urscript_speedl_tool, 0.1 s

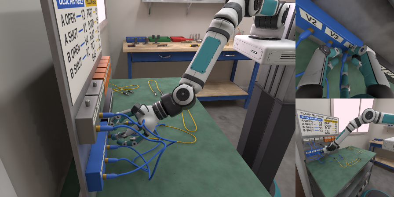R -98 391 520, -86 50 -9, 5 27 96, 38, tips 0 -27 147, 26 -8 146, 16 22 147, -16 21 147, -25 -8 147. Base. Camera 520, 0 45 90, 100 -1 0

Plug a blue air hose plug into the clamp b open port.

speedl(in_tool([0.005, -0.003, -0.055, 0.00, 0.00, 0.00]), a=5)
rq_move(193)
set_thumb([0.000, -0.012, -0.002])
set_index([0.000, 0.000, 0.000])
set_middle([0.004, 0.016, 0.000])
set_ring([-0.001, 0.014, -0.001])
set_little([-0.009, 0.001, 0.000])
set_base([0.000, 0.000, 0.00])
